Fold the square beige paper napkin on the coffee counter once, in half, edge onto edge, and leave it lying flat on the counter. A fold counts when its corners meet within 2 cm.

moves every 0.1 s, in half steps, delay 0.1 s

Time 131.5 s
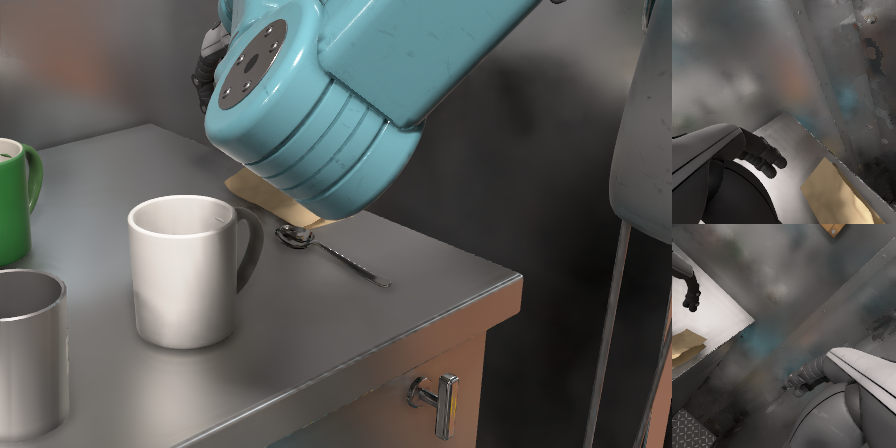C524 R541547505500600500430500571096t515488623i521606624m504606625e604554480 L483579484516597519563504423081t515502625i521406625m504405625e497543384

L506504506509534506500t500489500i500513500m500512500
L506504506509536506500t500489500i500513500m500512500
L506506506507538507500t500490500i500512500m500512500
L506506506507538507500t500490500i500512500m500512500
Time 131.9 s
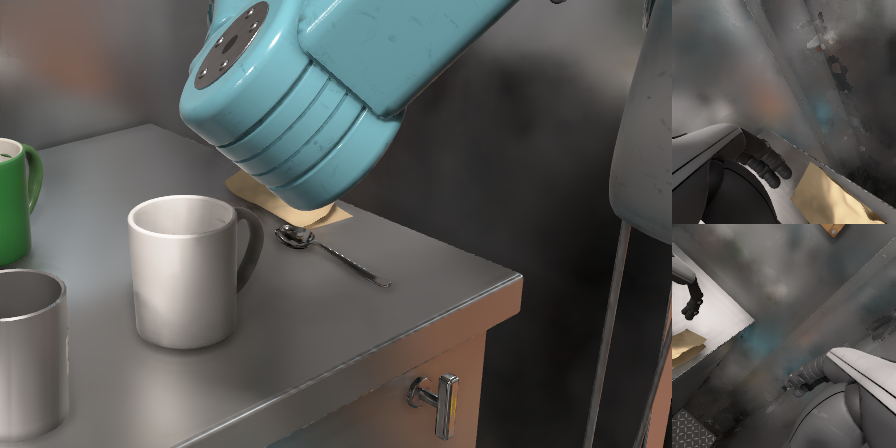C524 R541547505500600500430500571096t515488623i521606624m504606625e604554480 L484580485516597520542511410050t515487625i521423625m504421625e493540382

L507504507507538507500t500490500i500511500m500512500
L507506507508538504500t500490500i500504500m500511500
L507506507508538504500t500489500i500505500m500505500
L506506506507538507500t501499500i500502500m500501500
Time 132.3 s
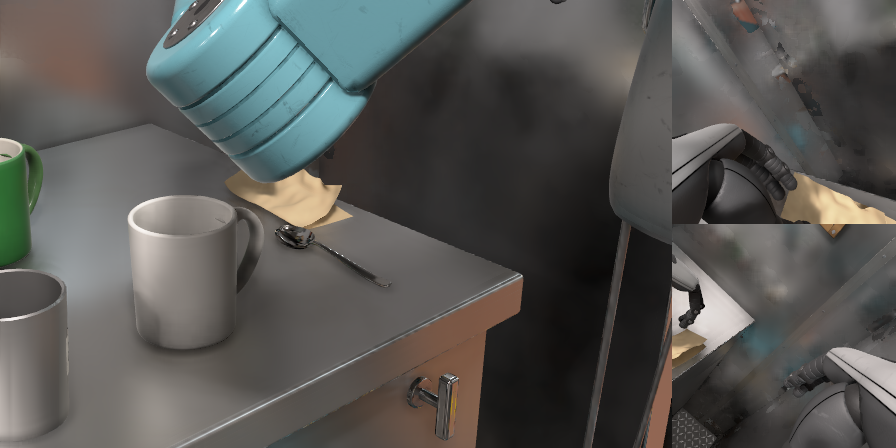C524 R541547505500600500429500571096t515488623i521606624m504606625e604554480 L485581487518596520514518403026t515476625i521434625m504435625e490536383

L508506504507538507500t501496498i499507499m500502499
L509504506509538506500t500499500i499500500m500501500
L507506507509540506500t500495499i500501499m500502499
L507504507507540507500t500492498i500502499m500502499
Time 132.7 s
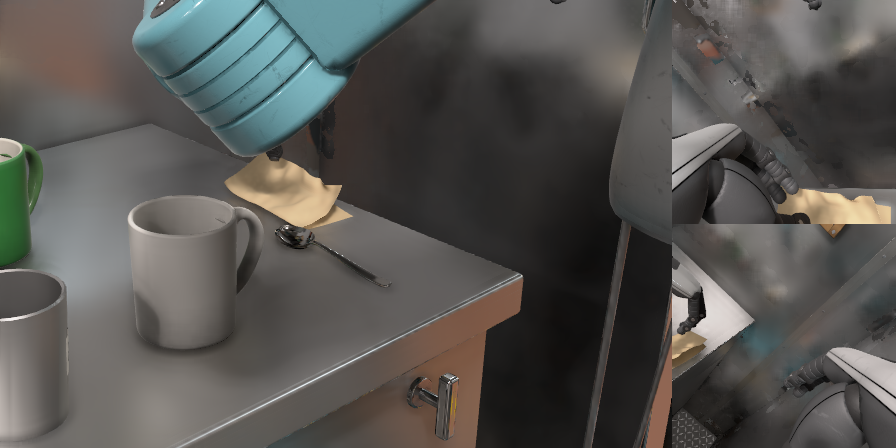C524 R541547505500600500430500571096t515488623i521606624m504606625e604554480 L487582488518596521486524404019t515472624i521438625m504437625e489534387

L507506507507538507500t500501500i500499500m500499500
L507506507507538507500t500499500i500500501m500500501
L507506507507538507500t500497500i500502500m500501500
L507504507508538509500t501492498i500505499m500503499
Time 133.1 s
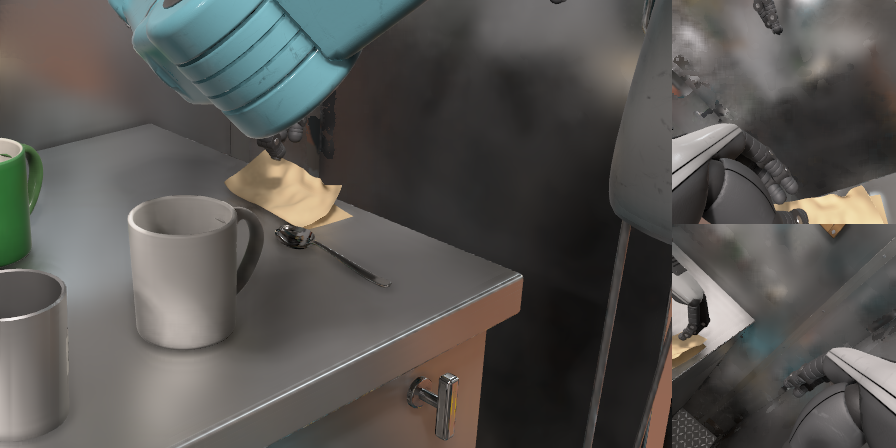C524 R541547505500600500430500571096t515488623i521606624m504606625e604554480 L489584489520596521459527413016t515469624i521438625m504437625e490534395

L506506506507538507500t500502501i500499500m500499500
L506504506506534506500m500499501
L506506506506528506500
L504520502
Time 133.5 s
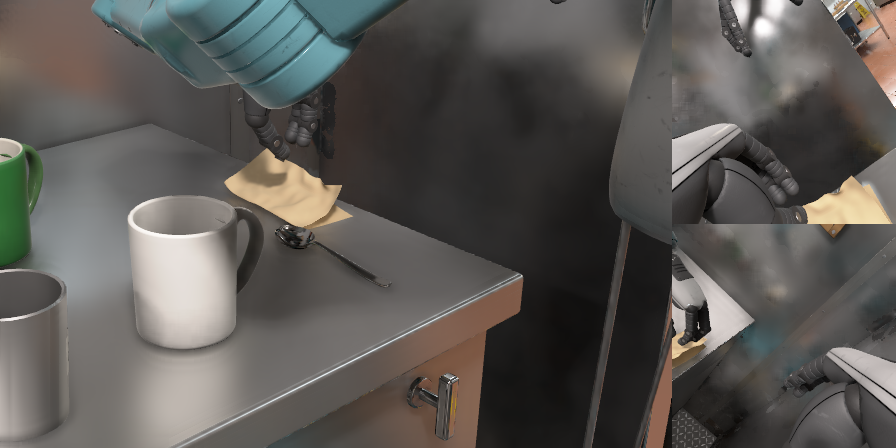C524 R541547505500600500430500571096t515488623i521606624m504606625e604554480 L490584491520596521437529428015t515468624i521438625m504437625e491532404

L503534501501506502500
L500528500
hold
hold
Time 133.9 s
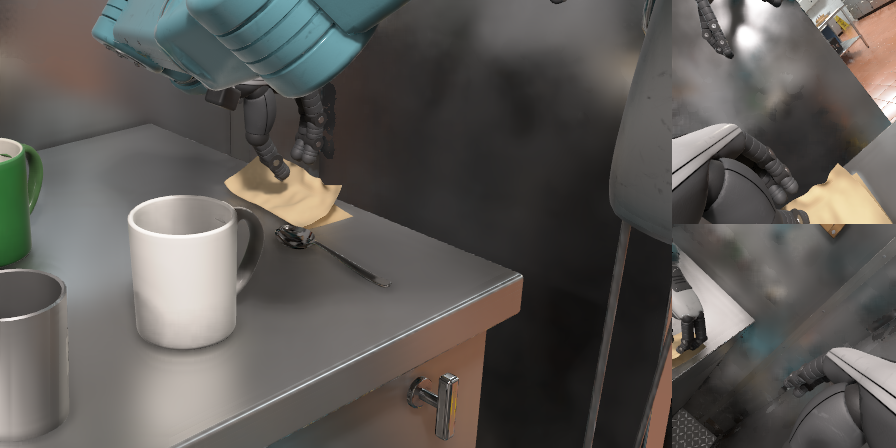C524 R541547505500600500430500571096t515488623i521606624m504606625e604554480 L490590491520596521433529432017t515469624i521438625m504437625e493533407

hold
L499512498497498502500
L497524499493500504500
L501528502488500511500
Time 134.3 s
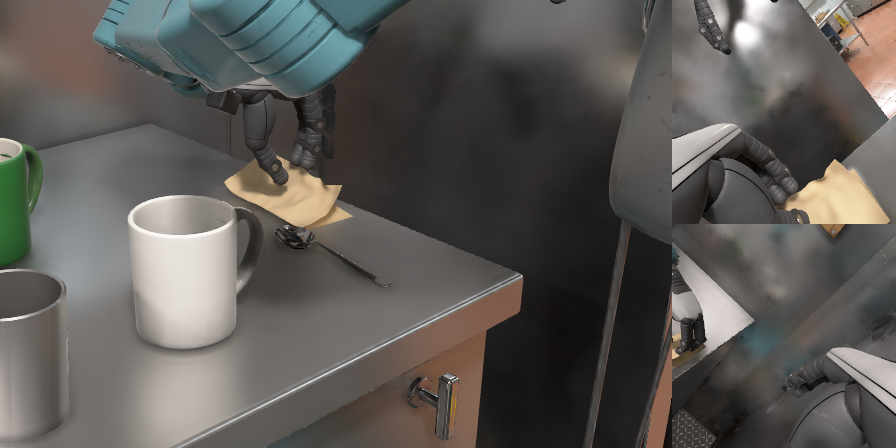C524 R541547505500600500430500571096t515488623i521606624m504606625e604554480 L490592491519596519433527431017t515469624i521438625m504437625e494533408

L502524503484500516500
L505520504483500518500
L503516505482500519500
L502510503484500516500
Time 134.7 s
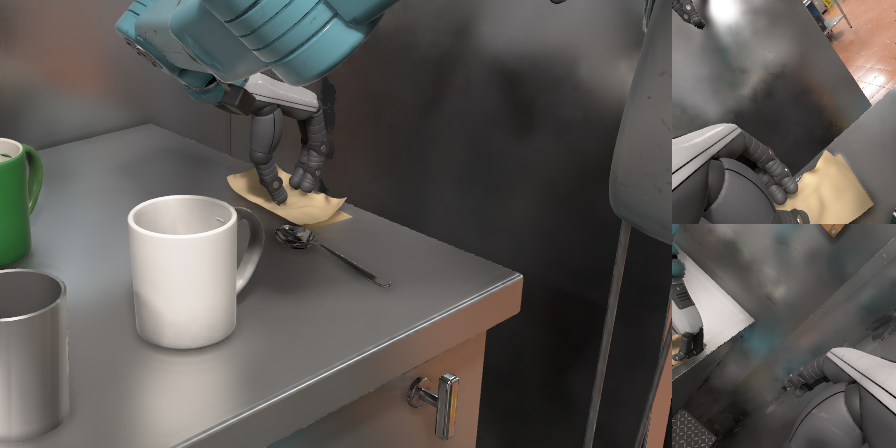C524 R541547505500600500430500571096t515488623i521606624m504606625e604554480 L490597491507600507431509429017t515469624i521438625m504437625e494531411

L502504503489500509500
L503504501496500505500
hold
Li500499501
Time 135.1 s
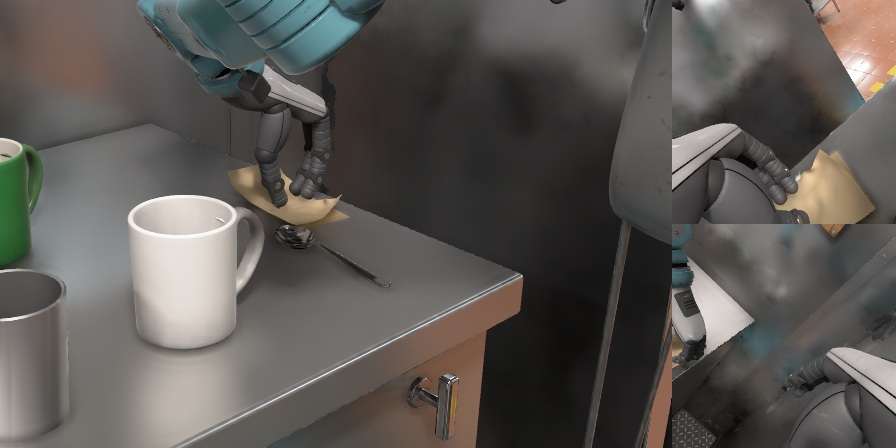C524 R541547505500600500430500571096t515488623i521606624m504606625e604554480 L490597491502600502430503428017t515470624i521437625m504437625e494531412

hold
L500500500
L504500502500498500500
L509500506500496500500
L515502512500494500500i500500499
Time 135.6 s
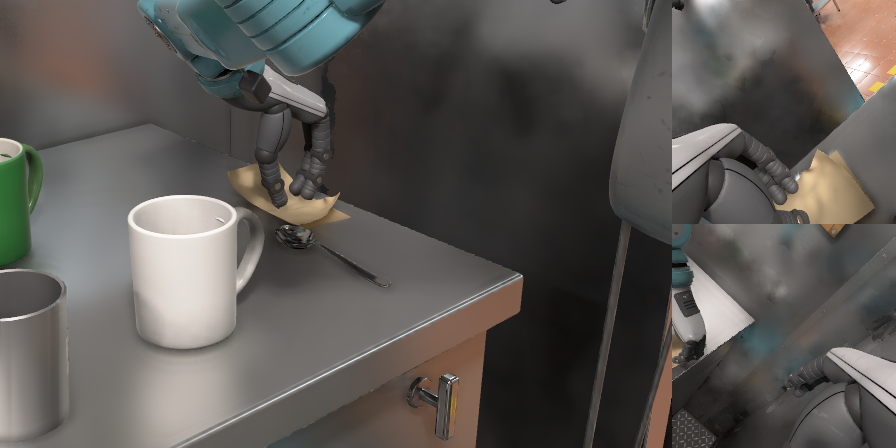C524 R541547505500600500430500571096t515488623i521606624m504606625e604554480 L491597492502600502431503428017t515470624i521437626m504437625e494531411

L522502514500490500500
L526500517499488498500
L527500518500488500500
L525500519500492500500
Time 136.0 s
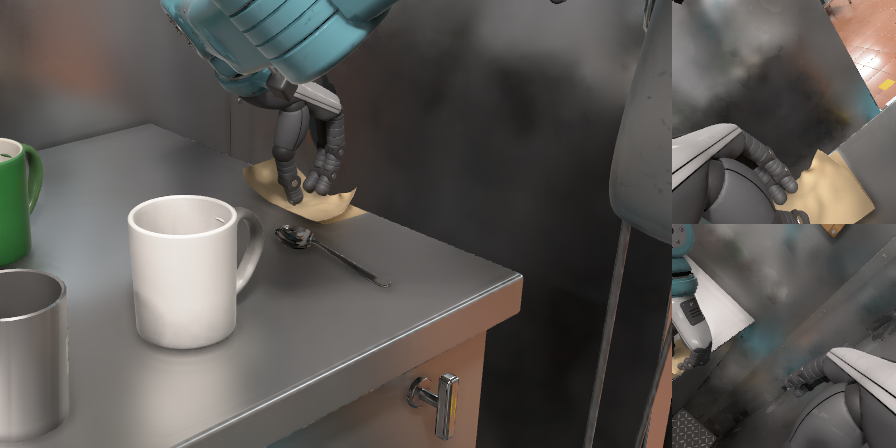C524 R541547505500600500430500571096t515488623i521606624m504606625e604554480 L495597495502600502436503423018t515470624i521437625m504437625e495532411

L522500514500496500500t500499500e502498506
L517500511500498500500
L513500508
L510502508494502509500
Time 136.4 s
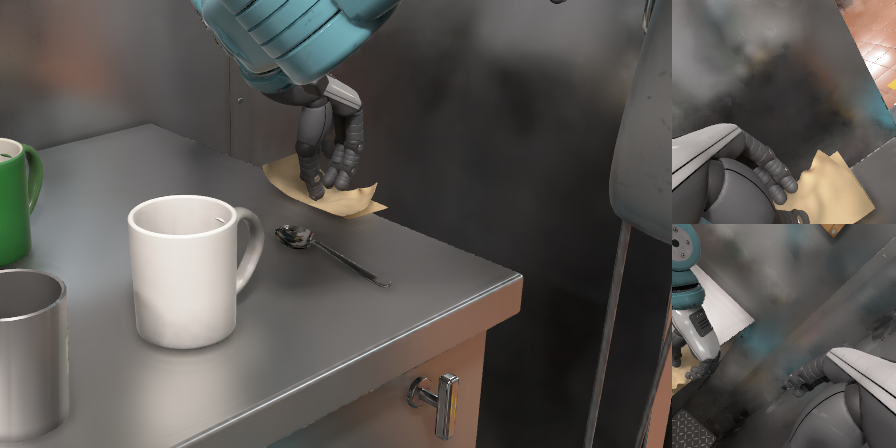C524 R541547505500600500429500571096t515488623i521606624m504606625e604554480 L500597498501600502439502421017t515469624i521437625m504437625e496532413

L509506506483504518500
L508506504479506526500
L507506503477506527500
L507508503479506526500
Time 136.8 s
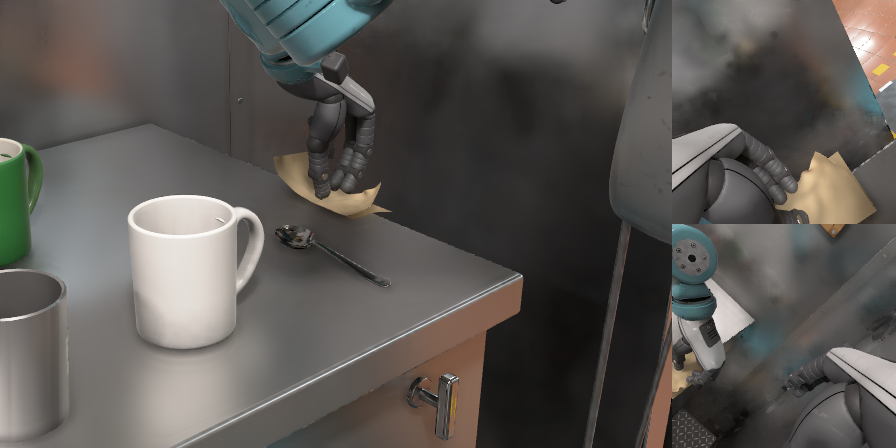C524 R541547505500600500430500571096t515488623i521606624m504606625e604554480 L501598498487599491437485424017t515469624i521437625m504437625e498529419

L505508504480506528500m500499500
L505506504482504527500m500499500
L504508502482502524500t500501500i500500501
L501504502488502515500
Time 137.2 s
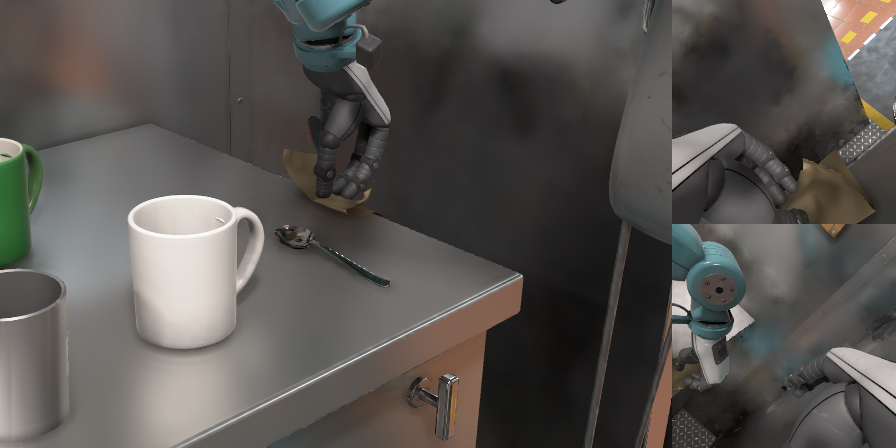C524 R541547505500600500430500571096t515488623i521606624m504606625e604554480 L501599499469592477440462429016t515469624i521437625m504438625e502526427

L500502500
L499502498498500501500
Lt500501500m500498501
hold
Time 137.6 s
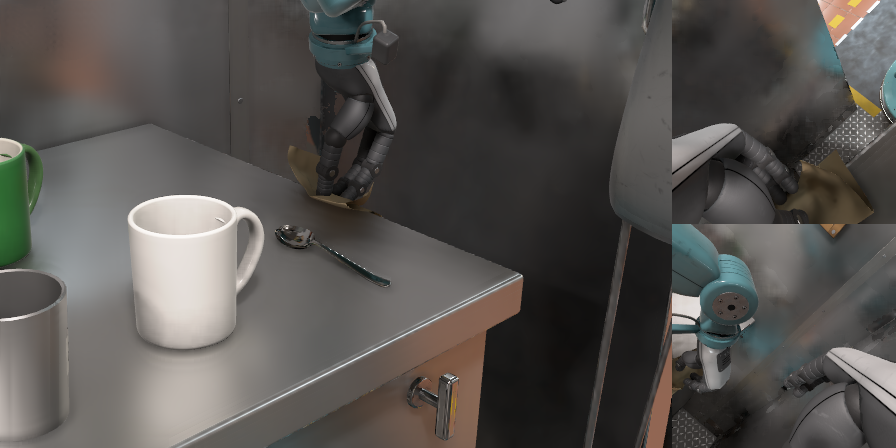C524 R541547505500600500430500571096t515488623i521606624m504606625e604554480 L501599499464590474442457432016t515469624i521437626m504438625e503525429

L499500498504500495500
L496498498512498485500
L495496496518498476500i501500500
L495494496520496472500
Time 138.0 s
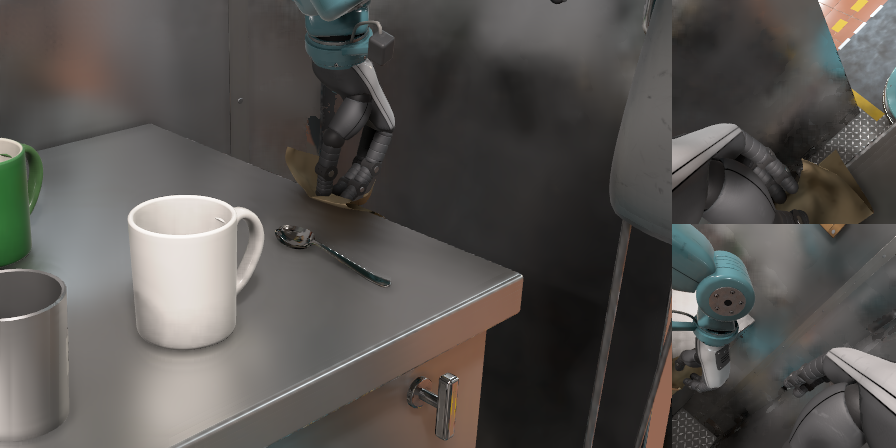C524 R541547505500600500429500571096t515488623i521606624m504606625e604554480 L501599498470593479439464429018t515469624i521437626m504436626e500527424

L493494497520494472500i501500499
L493494497521494474500m500500499
L492494496521494474500m500501499
L490496492519494475500i499500500
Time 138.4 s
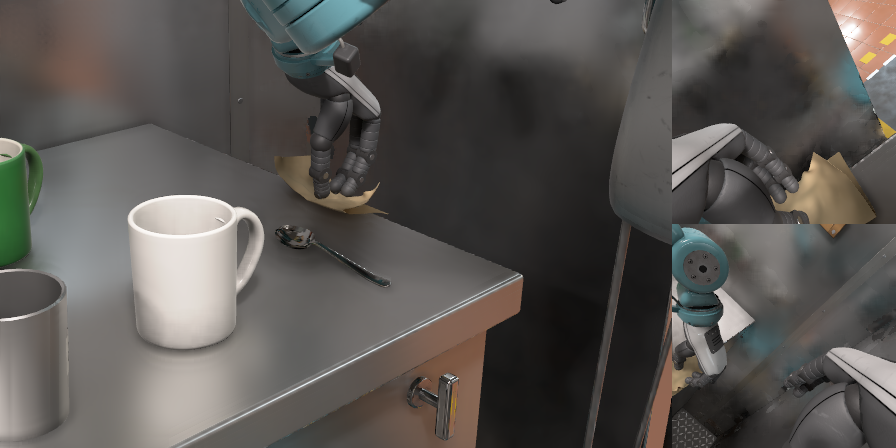C524 R541547505500600500429500571096t515488623i521606624m504606625e604554480 L501598498490599492437488423018t515470624i522437625m504436625e497531416

L490496492517496479500t500498500
Lt501494499i499502500m500502500
Lt501492498i500504499m500502499
Lt501494498
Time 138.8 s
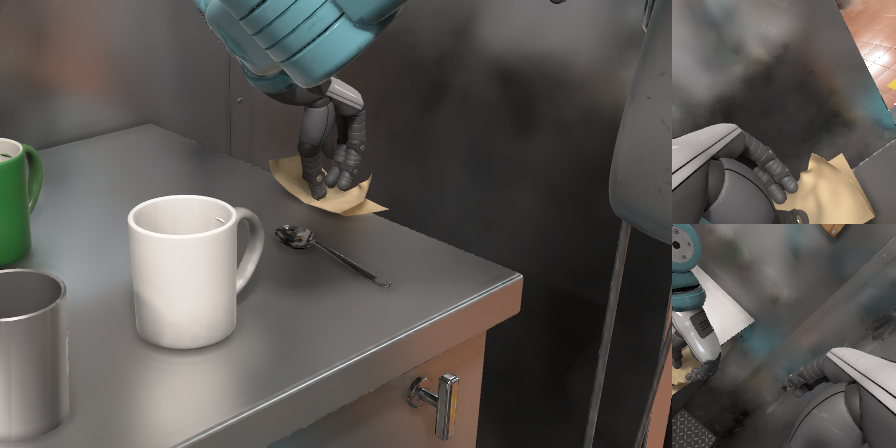C524 R541547505500600500429500571096t515488623i521606624m504606625e604554480 L500597497502600502439503421014t515467624i521438625m504437625e496533412

Lt500499500i500501500m500501500
hold
L500500500500498500500t499502501
L499500498500496500500t499506501i500497501m500498501
L494500494500492500500
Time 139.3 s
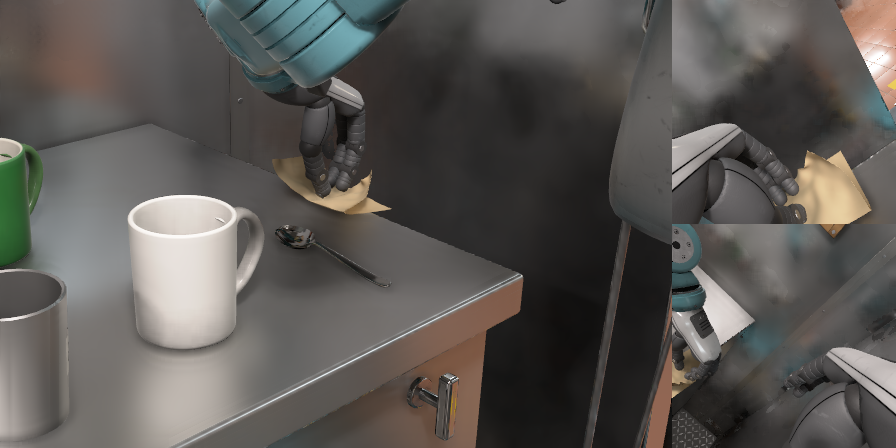C524 R541547505500600500429500571096t515488623i521606624m504606625e604554480 L500597498502600502439502420010t515464623i521440625m504439625e496533412

L490500492500488500500
L487500492500484500500e487500477
L490500492500484500500e488500479
L491500494500486500500e492500484
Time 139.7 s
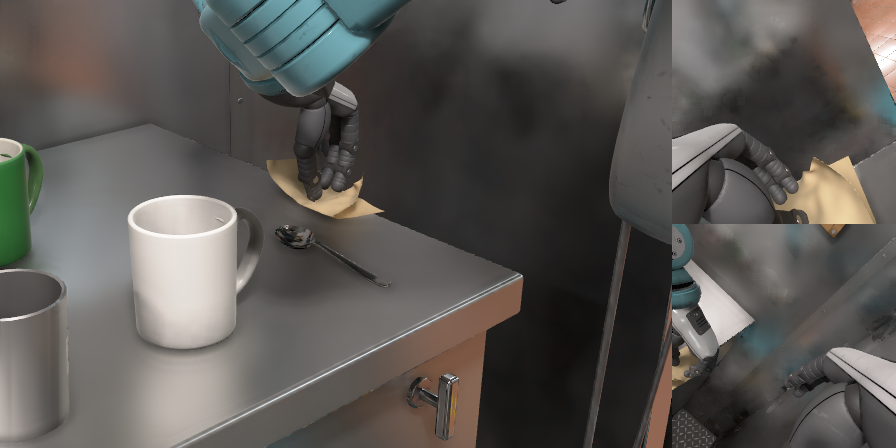C524 R541547505500600500430500571096t515488623i521606624m504606625e604554480 L498597496501600502447502415017t515469624i521437626m504437625e494533408

L495500496
hold
hold
L500490500
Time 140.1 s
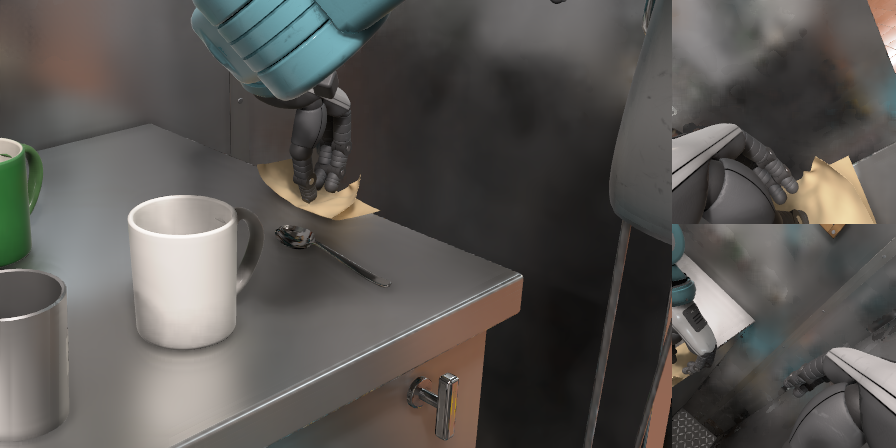C524 R541547505500600500429500571096t515488623i521606624m504606625e604554480 L497597495501600502451502413017t515469624i521437626m504437626e494533407

L500476500
L497458499
L496444493500502500500
L488436479500504500500
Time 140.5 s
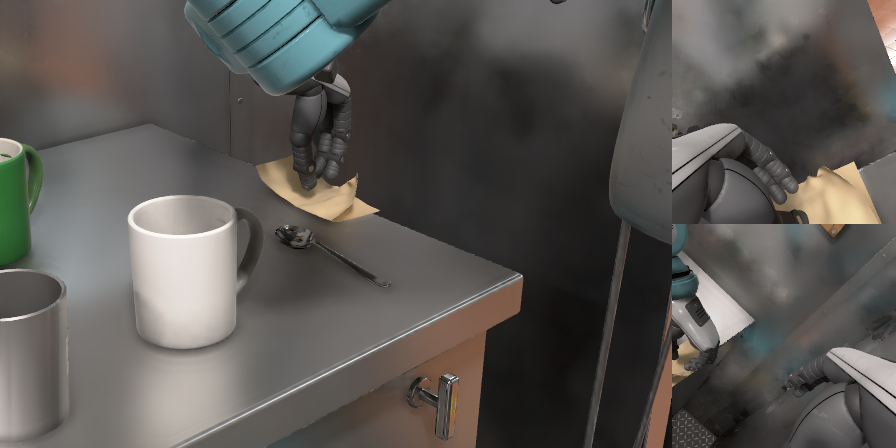C524 R541547505500600500429500571096t515488623i521606624m504606625e604554480 L496591495501600502451502413017t515469624i521437626m504437626e491531405

L479436466500506500500
L472444451500508500500
L471454445499508498500
L482474462499506498500
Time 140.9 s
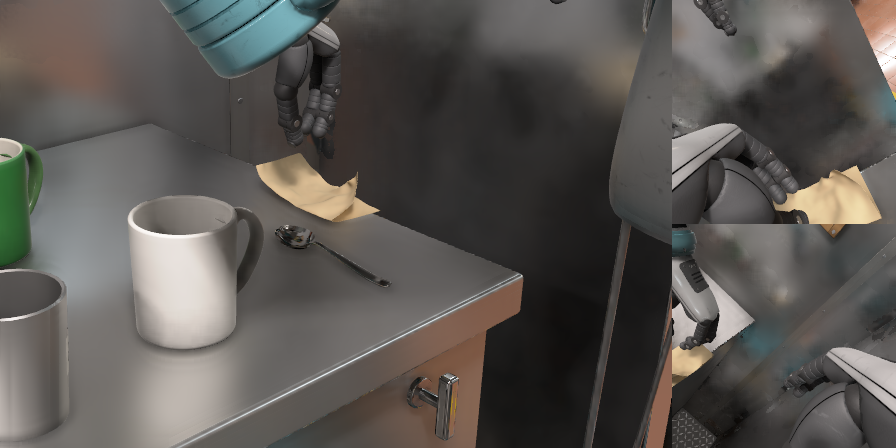C524 R541547505500600500429500571096t515488623i521606624m504606625e604554480 L492578487501600502447502415017t515469624i521437626m504437626e484527395

L493490486
L499500498
L500500500500500500500
hold
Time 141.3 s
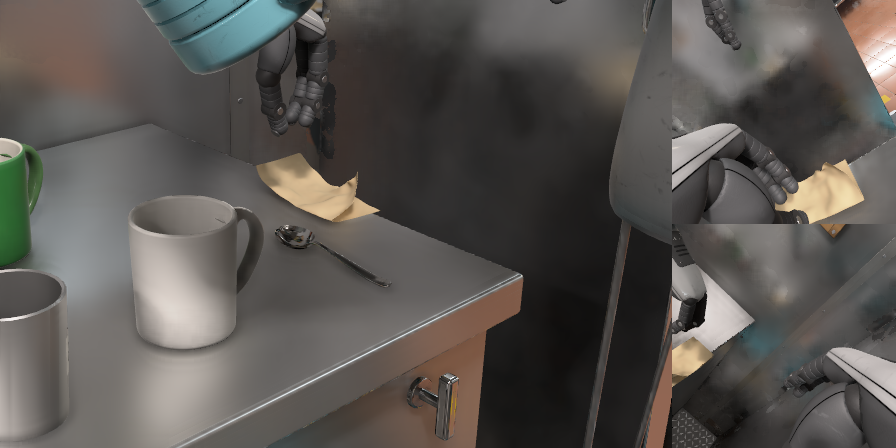C524 R541547505500600500429500571096t515488623i521606624m504606625e604554480 L490576484501600502445502416017t515469624i521437626m504437626e484526394

hold
L507510517500498500500
L514522532500496500500
L522542543500494500500
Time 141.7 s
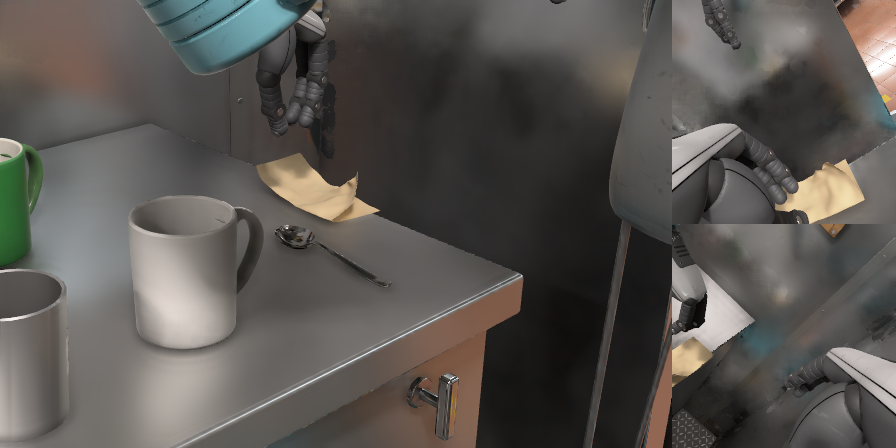C524 R541547505500600500430500571096t515488623i521606624m504606625e604554480 L491577486502600502446502416017t515469624i521437626m504437626e485527397

L525556548500492500500
L525562541500492500500
L518558527500494500500
L511548512501496502500
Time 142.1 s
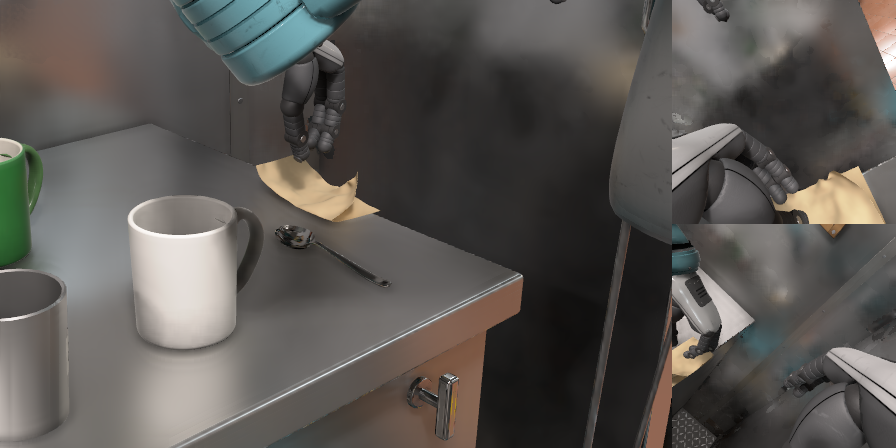C524 R541547505500600500430500571096t515488623i521606624m504606625e604554480 L496589494502600502450502413017t515469624i521437626m504437626e491532405

L505540504
L501530502
L498522501
L496510501500496500500
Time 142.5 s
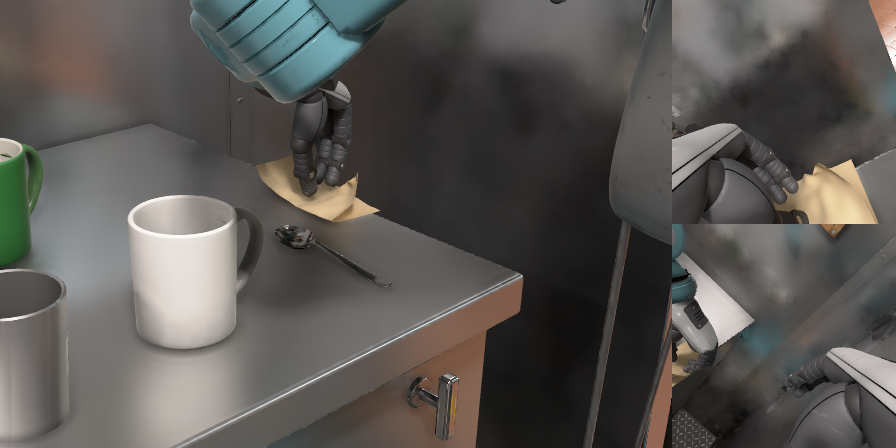C524 R541547505500600500430500571096t515488623i521606624m504606625e604554480 L497596496501600502451502413017t515469624i521437626m504437626e494534407

L492504498500488500500
L487500499500478500500
L486500500500472500500e492500481
L485500503500466500500
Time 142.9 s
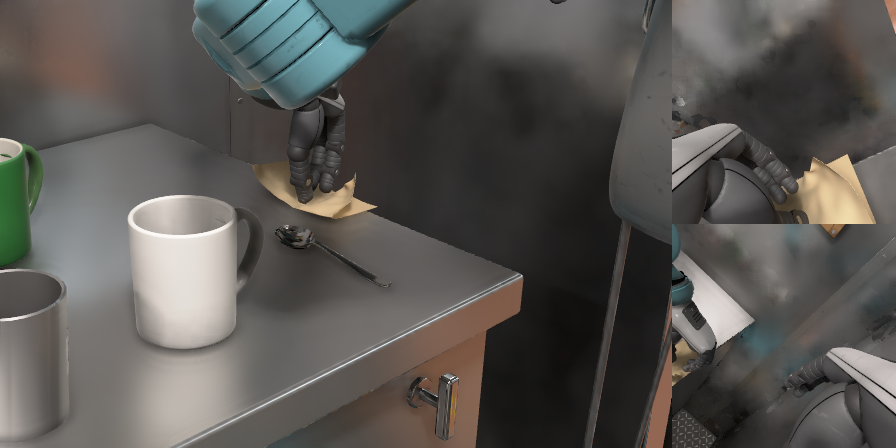C524 R541547505500600500429500571096t515488623i521606624m504606625e604554480 L495597495501600502462502408017t515469624i521437626m504437626e493534404

L483500504500464500500
L486500504500464500500
L487500506500464500500
L490500507500466500500
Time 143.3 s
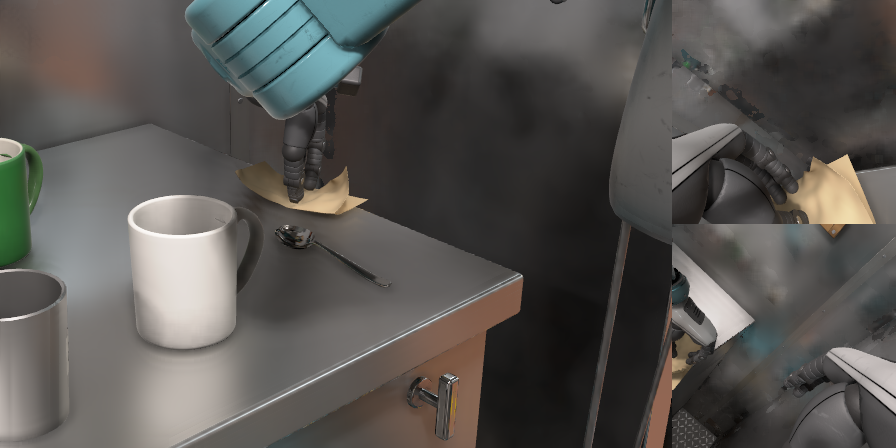C524 R541547505500600500430500571096t515488623i521606624m504606625e604554480 L492597496501600502486502401017t515469624i521437626m504437626e494536402

L492500506500470500500
L494500506501476502500
L495502503501482502500
L497500502500490500500
